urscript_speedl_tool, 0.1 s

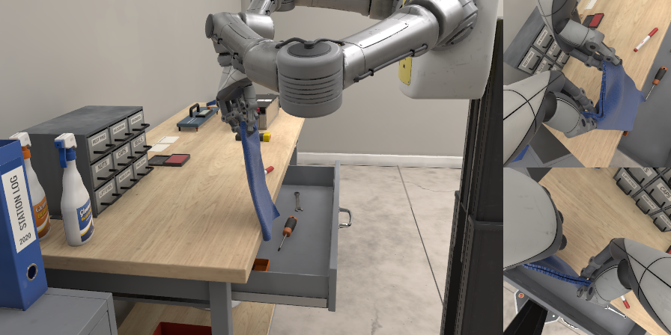R -10 274 1234, 67 74 -8, -74 67 8, 4, tips 16 38 135, 26 58 135, 7 59 135, -11 43 70. L -21 274 1119, 20 96 -18, 71 -26 -65, 4, tips 17 -40 135, 26 -60 136, 7 -60 135, -11 -44 71. Camera 688, -1 32 95, 100 3 0

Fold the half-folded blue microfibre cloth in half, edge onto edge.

speedl(in_tool([-0.010, 0.123, -0.022, -0.07, -0.02, 0.02]), a=5) # right
rq_move(255) # right
set_thumb([0.000, 0.000, 0.000]) # right
set_index([0.000, 0.000, 0.000]) # right
set_middle([0.000, 0.000, 0.000]) # right
set_ring([0.000, 0.000, 0.000]) # right
speedl(in_tool([-0.065, -0.116, 0.040, 0.17, -0.05, -0.01]), a=5) # left
rq_move(251) # left
set_thumb([0.000, 0.000, 0.000]) # left
set_index([0.000, 0.000, 0.000]) # left
set_middle([0.000, 0.000, 0.000]) # left
set_ring([0.000, 0.000, 0.000]) # left
